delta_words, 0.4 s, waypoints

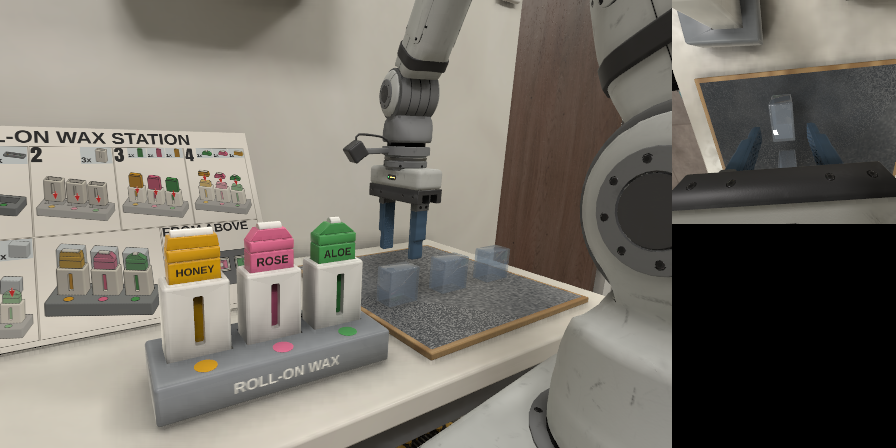R 104 160 602, 0 100 0, -53 0 85, 56. Camera 261, 1 21 98, 100 -3 0

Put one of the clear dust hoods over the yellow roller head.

R left 2 down 47 near 3 tipaway 0
